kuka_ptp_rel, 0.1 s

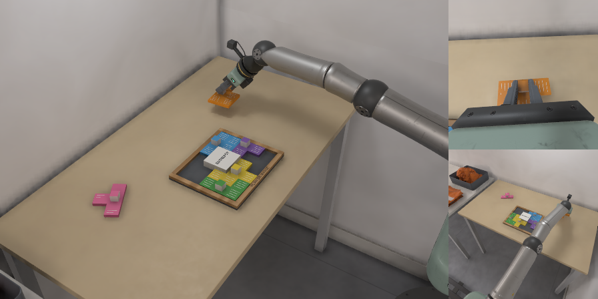R joints 0 73 -28 25 42 45 157, 919 -63 74, 67 6 -74, 8 -100 0, 21. Torso joints 385. Base. Camera 126 1115 965, 43 -64 -63, -83 -55 -1

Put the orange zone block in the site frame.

PTP_REL {A1 -0.08, A2 -0.06, A3 -0.03, A4 0.12, A5 -0.03, A6 -0.06, A7 0.01}
GRIP(0.0)
SET_base({forward 0.0, left 1.5, turn_left 0.01})
